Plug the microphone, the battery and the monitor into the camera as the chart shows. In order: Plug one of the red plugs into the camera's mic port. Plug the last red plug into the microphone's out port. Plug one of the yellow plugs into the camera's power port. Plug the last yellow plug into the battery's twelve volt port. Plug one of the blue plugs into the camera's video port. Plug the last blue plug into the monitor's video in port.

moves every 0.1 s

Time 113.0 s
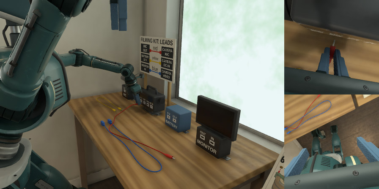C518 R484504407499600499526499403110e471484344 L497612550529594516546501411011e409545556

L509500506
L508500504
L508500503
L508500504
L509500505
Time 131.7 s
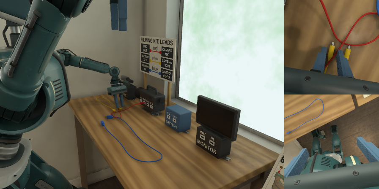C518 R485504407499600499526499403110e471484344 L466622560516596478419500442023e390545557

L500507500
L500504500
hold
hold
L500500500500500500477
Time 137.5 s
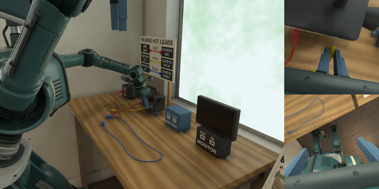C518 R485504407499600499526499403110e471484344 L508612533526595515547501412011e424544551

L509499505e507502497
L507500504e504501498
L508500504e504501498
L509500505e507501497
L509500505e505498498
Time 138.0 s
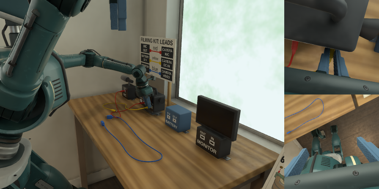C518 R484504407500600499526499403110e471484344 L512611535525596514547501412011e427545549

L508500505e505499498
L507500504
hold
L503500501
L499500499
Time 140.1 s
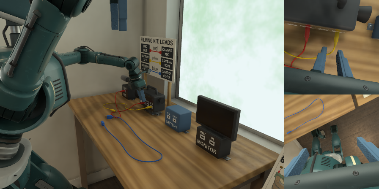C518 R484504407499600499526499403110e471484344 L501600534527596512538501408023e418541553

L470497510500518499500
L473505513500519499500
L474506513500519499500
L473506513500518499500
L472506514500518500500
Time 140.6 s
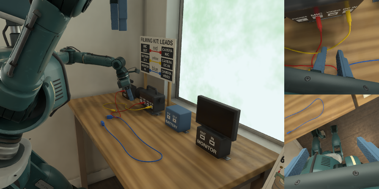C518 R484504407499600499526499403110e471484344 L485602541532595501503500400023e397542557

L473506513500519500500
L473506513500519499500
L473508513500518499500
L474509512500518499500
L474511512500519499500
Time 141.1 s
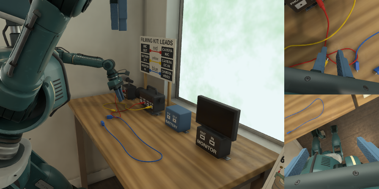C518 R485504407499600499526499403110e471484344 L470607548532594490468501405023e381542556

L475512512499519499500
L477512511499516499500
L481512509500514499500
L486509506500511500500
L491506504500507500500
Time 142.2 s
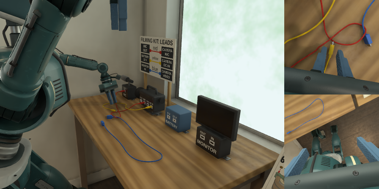C518 R485504407499600499526499403110e471484344 L458613554529594480442500419023e372542554

L499515499
L500519499
L500520499
L499516499
L499511499
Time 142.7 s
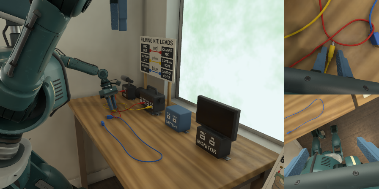C518 R485504407499600499526499403110e471484344 L458622554529594480442500419023e374543555

L500506500
L500503500
hold
hold
L500500500500501500477
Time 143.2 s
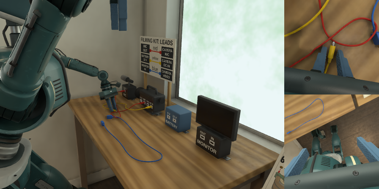C518 R484504407499600499526499403110e471484344 L458624553529594480442500419023e375543555

hold
hold
hold
hold
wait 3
L502490498500497500500
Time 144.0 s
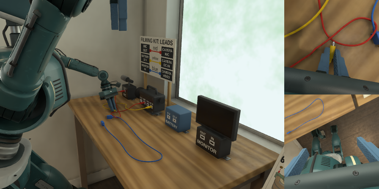C518 R485504407499600499526499403110e471484344 L458624553529594480441500419011e375543555

L505478496500494500500
L510466491500490500500
L517461485500487500500
L525466479500484500500
L532475473500482500500
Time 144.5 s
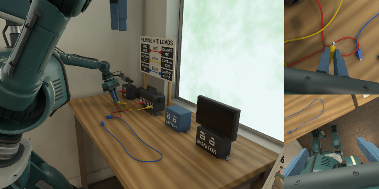C518 R484504407499600499526499403110e471484344 L465607547533594486460501408011e375542555

L537487468500482500500
Re500500500 L539496466500483500500e543499506
L539499465500483500500
L539499465500483500500
L538501465499483500500
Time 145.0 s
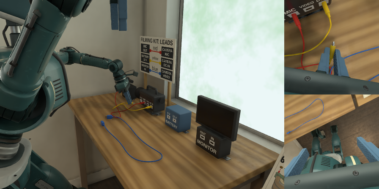C518 R484504407500600499526499403110e471484344 L487604527534594498492501400011e400542557

L539500466499482499500
L538500466500482499500e555497487
L538501466500483500500
L538500466500483500500
L537499466500483500500
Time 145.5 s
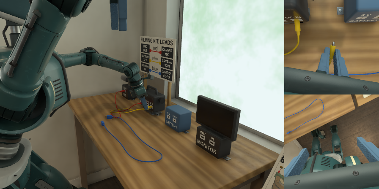C518 R485504407500600499526499403110e471484344 L509604508533594509525501403011e430542548

L533499470500485499500
L528500474500488499500
L521500481500491500500
L514500488500494500500
L508500493500497499500
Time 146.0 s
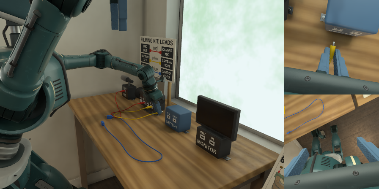C518 R485504407499600499526499403110e471484344 L523604495531594517545501411011e448544535

L504500496500498499500
L502500499
hold
hold
hold
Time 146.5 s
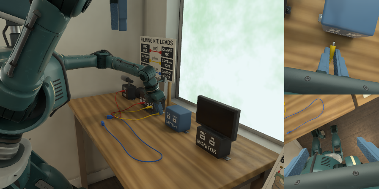C518 R484504407499600499526499403110e471484344 L524604494531593517547501412011e449544533

L506506494
L512512487e513502486
L516516483
L517515483500500500500
L515512488
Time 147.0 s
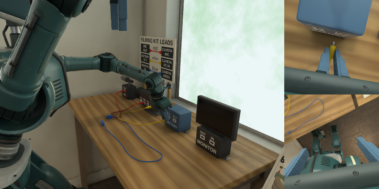C518 R485504407499600499526499403110e471484344 L531611487530594517547501412011e455546526

L513506496
L511502501
L509501503
L508500505
L507499504
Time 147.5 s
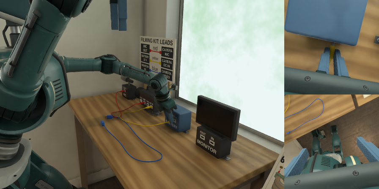C518 R484504407500600499526499403110e471484344 L536612487530594517547501412011e458548522

L508499504
L509500505
L509500505
L508500504
L507500503
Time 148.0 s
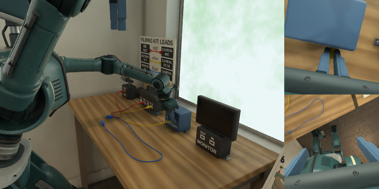C518 R484503407500600499526499403110e471484344 L538612488529594517547501412011e459548520

L506500503
L503500501
L499499499
L498499499
hold
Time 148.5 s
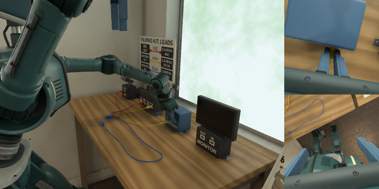C518 R485504407499600499526499403110e471484344 L538612488531594517547501412011e459548521

hold
L500499499
L501499500499500501514
L501499500499500501512
hold
hold
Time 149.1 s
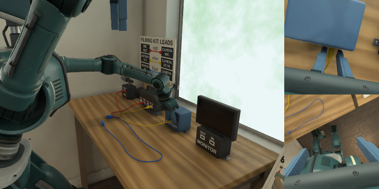C518 R484504407499600499526499403110e471484344 L538612488530594516547500412023e459548521

hold
hold
L496493498
L490484495500499500500
L481476490500496500500e496484508
L472472486500492500500
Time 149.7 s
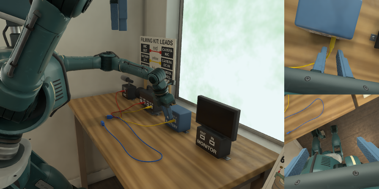C518 R485504407499600499526499403110e471484344 L532604485529594518551500414023e457544523

L466473483500488500500
L463476480500485500500
L461478480500483501500
L461477480500483501500e500486499
L461478479500483501500e502485496
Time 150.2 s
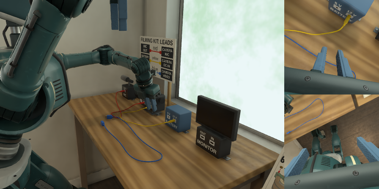C518 R485504407499600499526499403110e471484344 L511590475524594525573500432023e456537525

L460478479500483501500
L461478480500484501500e503480492
L462478481500484500500e502468489
L467481483501486500500e501467488
L474485485500488501500e500472488
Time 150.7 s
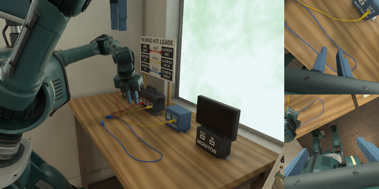C518 R484504407499600499526499403110e471484344 L492579465516594531589500455023e457524521

L481490489500491501500e500479489
L488493494500495501500e499485493
L493496496500497501500
hold
L499499499
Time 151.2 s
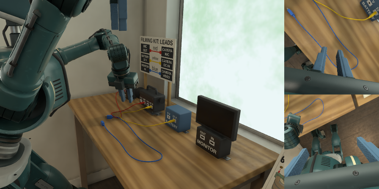C518 R485504407499600499526499403110e471484344 L487576462512594532593501462023e457517517

hold
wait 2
B500499499
B500495497
B500490494
B500485490
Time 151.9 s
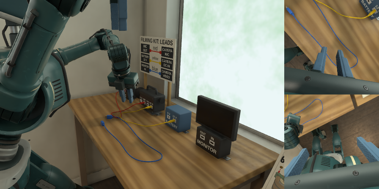C518 R485504405499600499525499403110e471484341 L488576460513594532592501461023e458517515

B500480487
B500475484
B501471482
B501469480
B500467479
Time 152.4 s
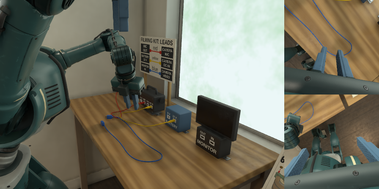C518 R488504385499600499519499402110e469484323 L494576440515594531590501456023e468517497

B500466478
B501465478
B501465478
B500465478
B500467479
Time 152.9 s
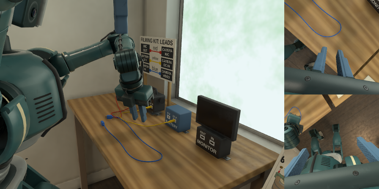C518 R490504359499600499510499401110e466484299 L500576413517594530585501448023e479517472

B500470481
B501474483
B501477485
B500482488
B500487491
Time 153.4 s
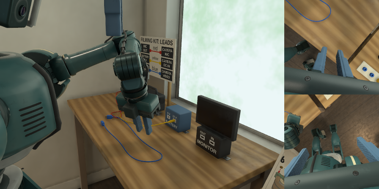C518 R489504339499600499504499400110e462484281 L504576393519594529582501443023e486517453

B500492495
hold
hold
hold
L497502508500496500500
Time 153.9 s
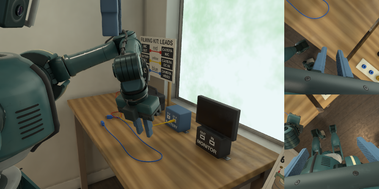C518 R489504337499600499503499400110e461484279 L504576390519594529581501442023e487517451

L494504517500492500500
L490506528500488500500e490496521
L487507536500484500500e484490527
L486508540500482500500e482495531
L485508541500481500500
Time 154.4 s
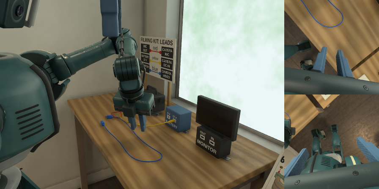C518 R489504337499600499503499400110e461484279 L499580407512594533593501464023e481515464

L485508541500482500500
L486509541500482500500
L486508540501482501500
L485508540501482501500
L485508540500482500500
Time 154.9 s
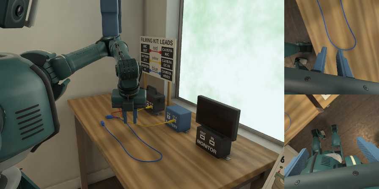C518 R489504337499600499503499400110e461484279 L491584430500594535600501499023e468521483

L485509540500481500500e467510530
L484509540501481500500e466510526
L484508539501482500500
L485508539500482500500
L486508540500482500500
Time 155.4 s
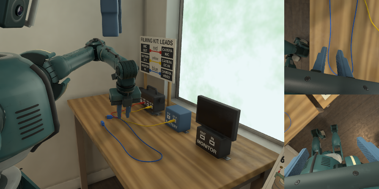C518 R489504337499600499503499400110e461484278 L483589453488594532594501534023e447528498

L485508540501482500500
L485509539501482501500
L486509540500482501500
L487508540500482500500
L486508539501482500500
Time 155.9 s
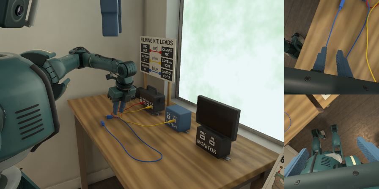C518 R489504337499600499503499400110e461484278 L475594476477594525576501565023e425538505

L486508538501482500500
L486508539501482500500
L486509539501482500500
L486509539500482500500
L487508539500482500500
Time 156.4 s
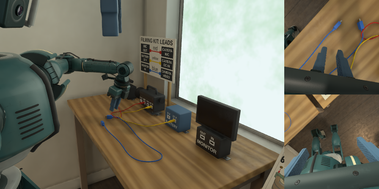C518 R489504337499600499503499400110e461484278 L467599498469594516549501587023e409545505

L487509538501482500500
L487511537501482500500e488508497
L487513537501482500500
L487515535500482500500
L488515531500484500500
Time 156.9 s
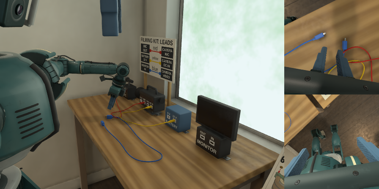C518 R489504337499600499503499400110e461484278 L459605519465594504515501599023e403548504

L491513526501487500500
L494510519501491500500
L497507512501494500500
L498504507501496500500
L499502503
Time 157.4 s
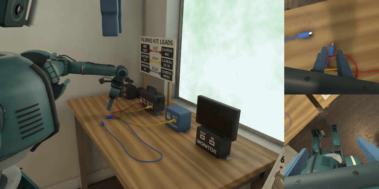C518 R489504337499600499503499400110e461484278 L456610529465593499498501600023e404547505

L500501501
hold
hold
L498509501
L495518501
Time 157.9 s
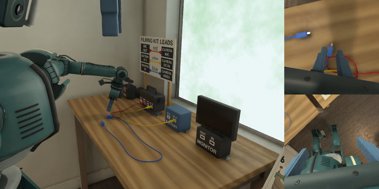C518 R489504337499600499503499400110e461484278 L455614529465593499498500600023e404547505

L495521501500501500500
L497520501
L501515500
L504510500
L505505500
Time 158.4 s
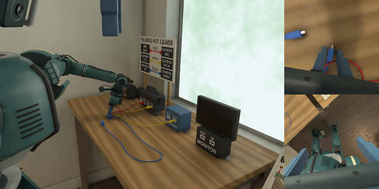C518 R489504337499600499503499400110e461484278 L455622530464593499499500600023e406546505

L504501500
L502500500
hold
hold
L500500500500500500485
hold
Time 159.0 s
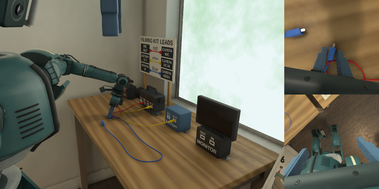C518 R489504337499600499503499400110e461484278 L456622530465594499499500600018e407546505

hold
hold
L500500500498500500500
L500499501491500499500
L500499502484500499500
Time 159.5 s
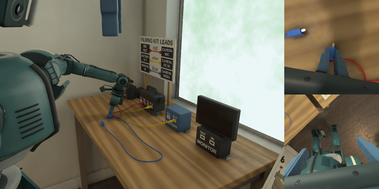C518 R489504337499600499503499400110e461484278 L456622530465594494499506600011e408545505

L500499502482500500500
L500500502481500500500
L500500503481500499500
Re500501500 L500500503481500499500e532502499
L500500503481500499500
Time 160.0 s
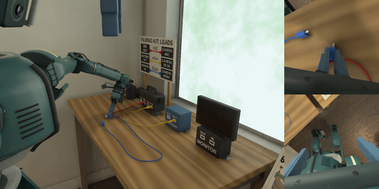C518 R489504337499600499503499400110e461484278 L456622531466585461499541591011e423543506

L500500502482500499514
L501500502490500499505
hold
L499500500
L499500501502500500500
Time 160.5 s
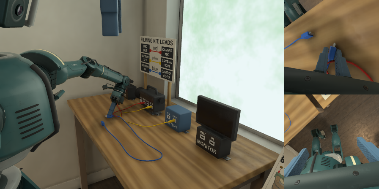C518 R489504337499600499503499400110e461484278 L456622531467578447500556583016e434548504

L499499503508500501500
L499498506515500501500
L500498507519500501500
L501498507520500501516
L501500509519500500500
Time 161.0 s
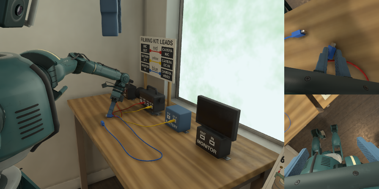C518 R489504337499600499503499400110e461484278 L456621534465589470499532595016e420543506

L500501510519500500500
L499501509519500501500
L499501507517500501500
L500500505511500500500
hold
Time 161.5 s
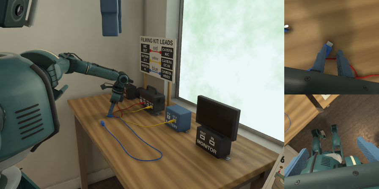C518 R489504337499600499503499400110e461484278 L456621539465594499499501600028e411544506

hold
hold
hold
hold
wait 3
L499500499500503500500
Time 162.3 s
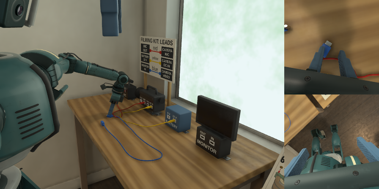C518 R489504337499600499503499400110e461484278 L456621539465594499499501600032e411544506

L499499497500507500500
L498499496500512500500
L497499495500515500500
L497499496500515500500
L498500496500513500500
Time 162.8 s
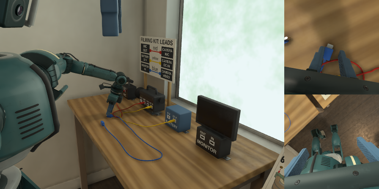C518 R489504337499600499503499400110e461484278 L455621537466594507521501598032e407544505

L499503497500510500500
L499505498500507500500
L500507498
L503508499
L504505499
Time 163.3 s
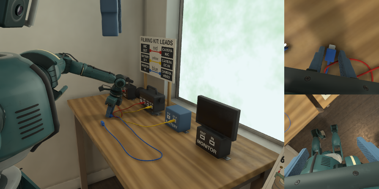C518 R489504337499600499503499400110e461484278 L455624535467594511532501595032e406544505

L503502499
hold
L501500500
L501500500500500500468
hold
